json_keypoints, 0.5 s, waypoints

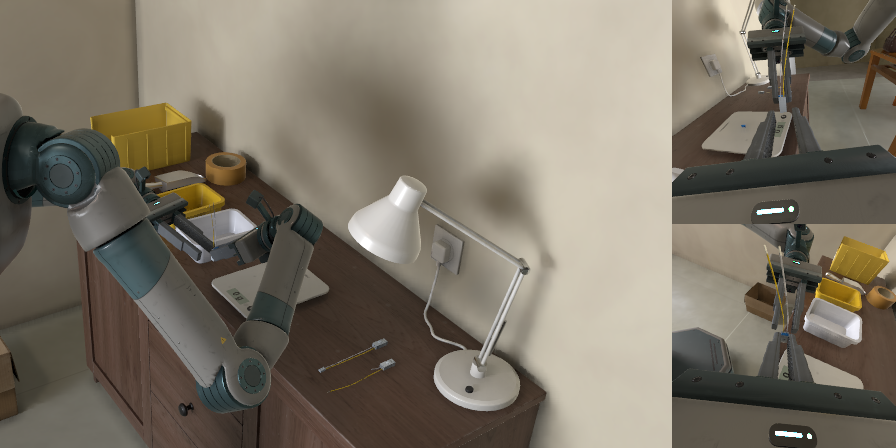R 441 -381 128, 42 69 -59, 88 -47 7, 13. L 468 -335 111, -49 -84 -22, -87 50 0, 30. Camera -1080 -758 1114, 86 8 -50, 14 -99 8
{"right": {"points": [390.9, -463.9, 198.6, 427.0, -373.0, 127.1, 455.5, -388.4, 129.3]}, "left": {"points": [526.3, -233.6, 137.2, 446.0, -322.4, 110.9, 489.3, -347.4, 110.8]}}

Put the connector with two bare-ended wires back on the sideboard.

{"right": {"points": [367.3, -480.0, 205.8, 412.8, -439.5, 101.9, 430.6, -443.5, 110.1]}, "left": {"points": [525.8, -233.1, 137.1, 445.6, -322.0, 110.7, 488.9, -347.0, 110.7]}}
